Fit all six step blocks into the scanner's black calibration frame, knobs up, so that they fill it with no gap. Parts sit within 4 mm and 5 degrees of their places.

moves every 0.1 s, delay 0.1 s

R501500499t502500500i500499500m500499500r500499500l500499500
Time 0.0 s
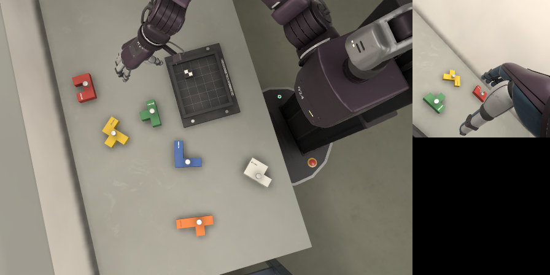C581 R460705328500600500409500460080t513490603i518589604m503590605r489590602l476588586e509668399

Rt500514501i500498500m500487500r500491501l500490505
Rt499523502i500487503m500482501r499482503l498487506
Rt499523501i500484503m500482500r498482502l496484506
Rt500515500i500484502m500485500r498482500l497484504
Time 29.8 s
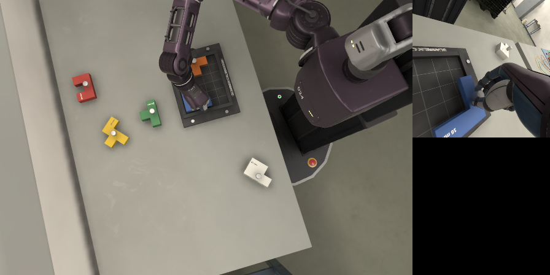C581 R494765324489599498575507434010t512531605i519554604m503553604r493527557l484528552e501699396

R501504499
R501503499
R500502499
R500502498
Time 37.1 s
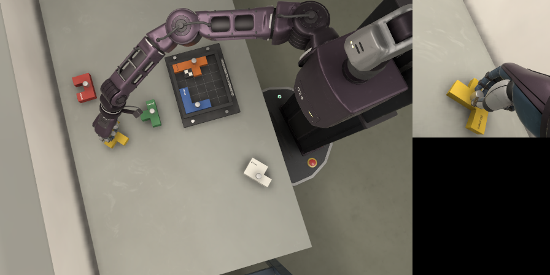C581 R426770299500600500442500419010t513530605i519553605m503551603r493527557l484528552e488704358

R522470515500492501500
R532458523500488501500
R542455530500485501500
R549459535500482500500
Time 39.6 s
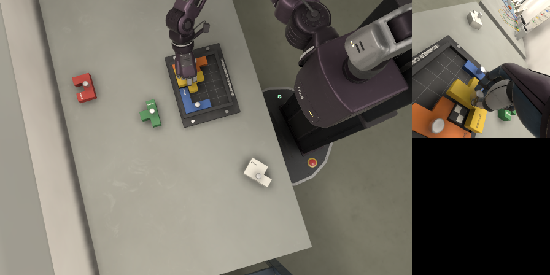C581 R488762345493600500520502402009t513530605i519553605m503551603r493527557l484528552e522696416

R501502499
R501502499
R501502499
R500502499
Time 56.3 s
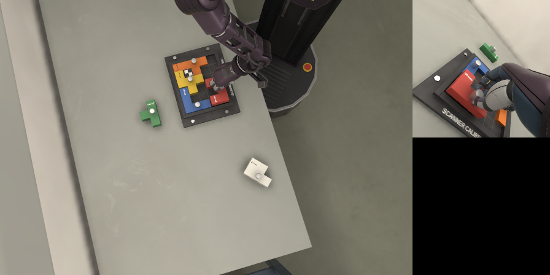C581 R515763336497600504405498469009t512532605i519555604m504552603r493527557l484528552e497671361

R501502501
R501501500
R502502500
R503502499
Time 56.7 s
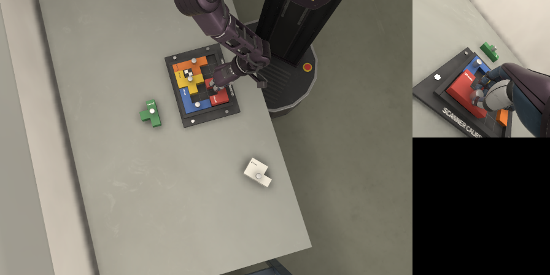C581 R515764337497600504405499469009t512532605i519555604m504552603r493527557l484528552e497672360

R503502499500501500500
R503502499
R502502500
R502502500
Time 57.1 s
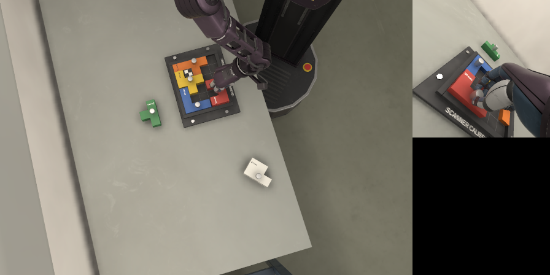C581 R515766336497600504405499470009t512532605i519555604m504552603r493527557l484528552e497673360

hold
hold
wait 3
R502500501
hold
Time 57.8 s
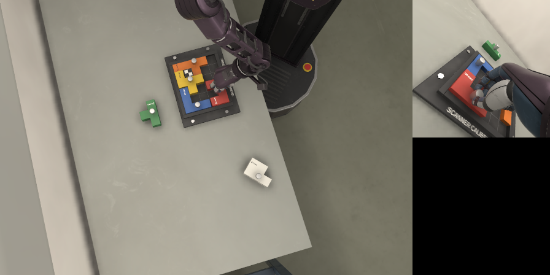C581 R515767336497600504405499470009t512532605i520555604m503552603r493527557l484528552e498674359

R501498500
R502498501
hold
hold
R501499500
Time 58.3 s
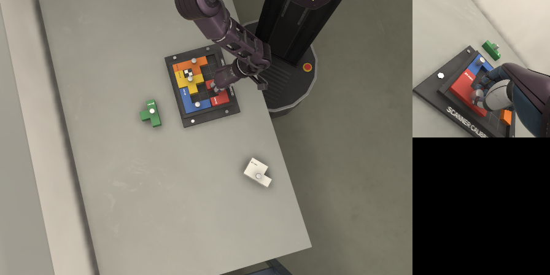C581 R516766336497600504405499470009t512532605i520555604m503552604r493527557l484528552e498674359

hold
Rt502506498i500501500m500503500
Rt503488500i500505499m500505499
Rt506489500i499505499m501505499
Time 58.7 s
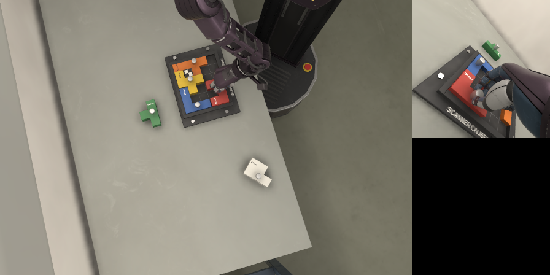C581 R515767336497600504405499470009t512532605i520556605m503553604r493527557l484528552e498674359

Rt507489500i499505499m501505499
R502500501t500487499i500506500m500507500
Rt496492499i500503501m499506501
Rt494496500i499500501m499503502
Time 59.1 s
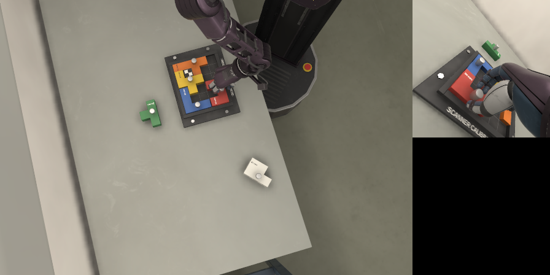C581 R516766336497600504405499470032t518518604i519563604m504561603r493527557l484528552e498674359

R501500500i499498501
hold
Rt499501500m500499501
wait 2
R497493499500496500500
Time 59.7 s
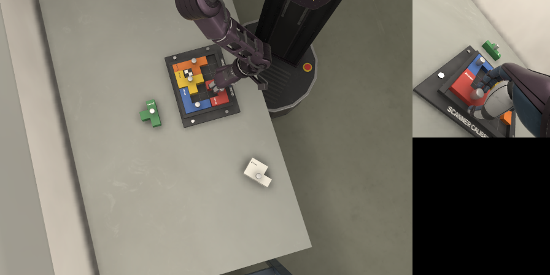C581 R516767336497600504405499470033t512516604i518562605m503562605r493527557l484528552e498674359

R492485498500491500500
R484479495500484500500
R476477492499477500500
R469484490499470499500e463488542
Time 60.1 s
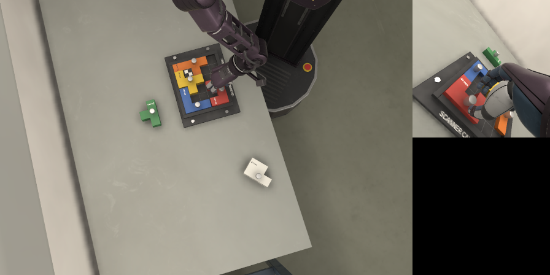C581 R511760334497600504411499454033t512516604i518562605m503562605r493527557l484528552e491666367

R464492489499464499500e450508554
R460498487499462499500e447524562
R459499487499461499500e455529564
R459500487500461499500e468526556
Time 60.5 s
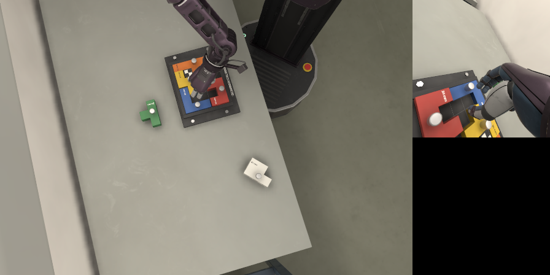C581 R497757330497600502440500420033t512516604i518562605m503562605r493527557l484528552e475670385

R461500488500462500500e481518541
R470500490499471499500e493505519
R480499492498480499500
R485499494499485500500e504490495
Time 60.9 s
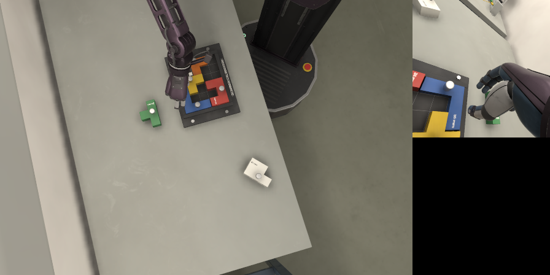C581 R480757325498600500491500400033t512516604i518562605m503562605r493527557l484528552e467675401

R485499495500486500500e502496497
R484499495500486500500e498506502
R482499494500483500500e491527510
R481499493500480500500e489542513
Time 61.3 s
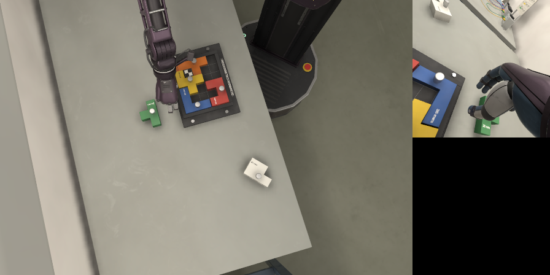C581 R474757323499600500509500400033t512516604i518562605m503562605r493527557l484528552e468675400

R479500494500479500500e493543507
R478500493500478500500e498538497
R477502492500475500500
R477505492500475499500
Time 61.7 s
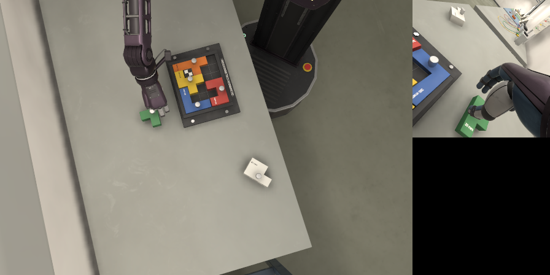C581 R465757320499600500537500407033t512516604i518562605m503562605r493527557l484528552e465692402

R483507493500481500500
R490506496499489500500
R496503499499495501500
R499500501
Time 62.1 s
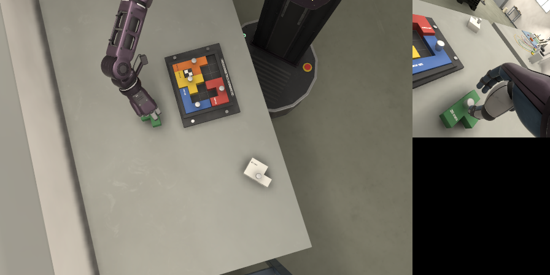C581 R457760317501600499562499422033t512516604i518562605m503562605r493527557l484528552e469701391

hold
hold
R501504500501500500500
R501509500
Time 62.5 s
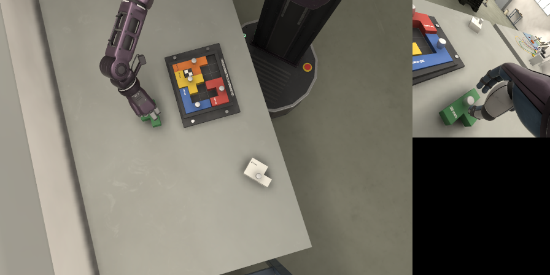C581 R457760317500600499563499422033t512516604i518562605m503562605r493527557l484528552e469701391

R501514499
R501516500
R501514501500500501500
R501508500
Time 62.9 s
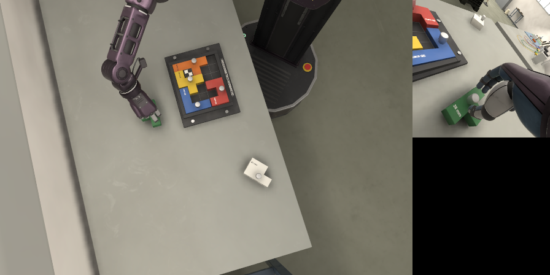C581 R457767317500600500563500422033t512516604i518562605m503562605r493527557l484528552e470705389

R501503500
hold
hold
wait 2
Rt500512500i500495501m500495501
